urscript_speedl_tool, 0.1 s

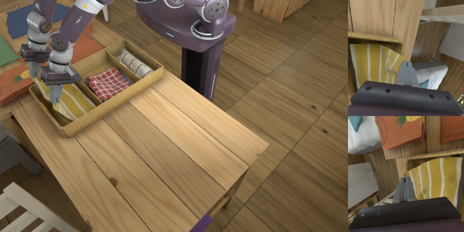R -586 667 736, -42 87 -27, 62 49 62, 3. L -440 646 577, -35 87 -34, -63 -49 -60, 2. Base. Camera 831, 0 79 61, 100 1 0

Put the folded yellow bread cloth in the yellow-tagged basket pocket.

speedl(in_tool([-0.008, -0.017, 0.062, 0.07, 0.02, -0.01]), a=5) # right
rq_move(246) # right
speedl(in_tool([0.001, 0.017, 0.063, -0.04, -0.02, -0.01]), a=5) # left
rq_move(255) # left
set_base([0.000, 0.000, 0.00])
